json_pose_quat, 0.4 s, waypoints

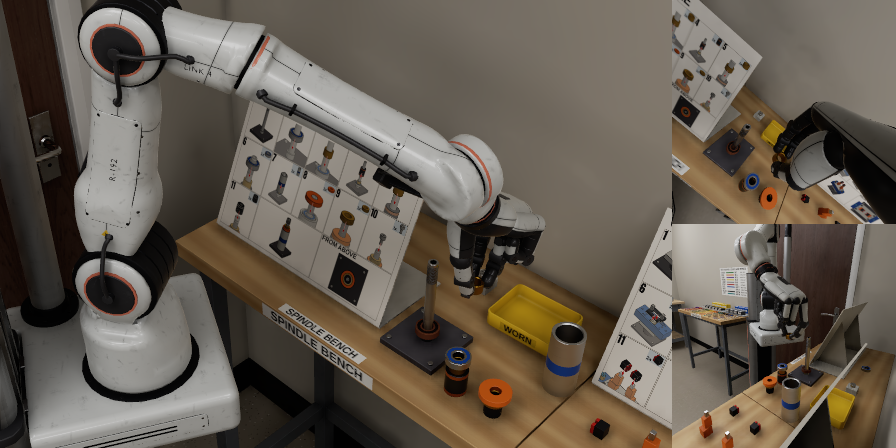R 540 -106 208, -1 1 -100, 80 59 0, 14, tips 22 48 176, 34 83 178, 8 83 178, -14 60 80, -31 59 73. Base. Camera 23 -1036 1078, 25 76 -60, 95 -31 1
{"arm": {"position": [0.540, -0.106, 0.208], "rotation": [0.005, -0.450, -0.893, -0.003], "gripper": 0.014, "thumb": [0.022, 0.048, 0.176], "index": [0.034, 0.083, 0.178], "middle": [0.008, 0.083, 0.178], "ring": [-0.014, 0.060, 0.080], "little": [-0.031, 0.059, 0.073]}, "base": [0.000, 0.000, 0.000]}

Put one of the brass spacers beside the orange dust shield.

{"arm": {"position": [0.554, -0.171, 0.140], "rotation": [0.004, -0.451, -0.893, 0.001], "gripper": 0.000, "thumb": [0.021, 0.065, 0.171], "index": [0.032, 0.075, 0.175], "middle": [0.008, 0.074, 0.174], "ring": [-0.014, 0.060, 0.079], "little": [-0.030, 0.059, 0.073]}}
